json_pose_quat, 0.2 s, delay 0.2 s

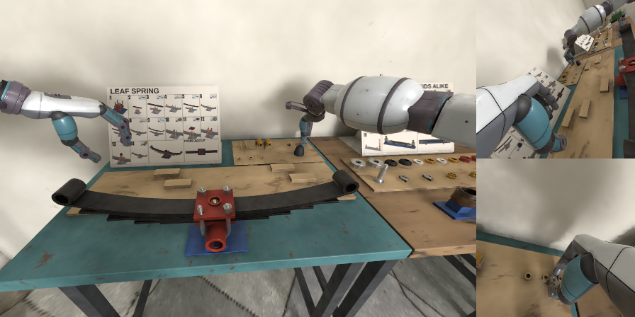R 999 -351 29, 1 0 -100, 91 -41 0, 10, tips 21 38 153, 23 81 155, 9 55 85. L 718 298 170, 17 -20 -97, -63 73 -26, 57, tips 21 -19 153, 30 -97 155, 6 -96 155. Base. Head -4 31. Camera 270 -6 391, 86 -6 -52, -7 -100 0
{"right": {"position": [0.999, -0.351, 0.029], "rotation": [0.000, 0.841, 0.542, 0.004], "gripper": 0.010, "thumb": [0.021, 0.038, 0.153], "index": [0.023, 0.081, 0.155], "middle": [0.009, 0.055, 0.085]}, "left": {"position": [0.718, 0.298, 0.170], "rotation": [0.046, -0.345, 0.929, -0.124], "gripper": 0.057, "thumb": [0.021, -0.019, 0.153], "index": [0.030, -0.097, 0.155], "middle": [0.006, -0.096, 0.155]}, "base": [0.000, 0.000, 0.000], "head": [-0.070, 0.542]}

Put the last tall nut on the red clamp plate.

{"right": {"position": [0.999, -0.351, 0.026], "rotation": [0.000, 0.840, 0.543, 0.002], "gripper": 0.001, "thumb": [0.021, 0.044, 0.153], "index": [0.024, 0.075, 0.155], "middle": [0.009, 0.054, 0.093]}, "left": {"position": [0.718, 0.298, 0.169]}}
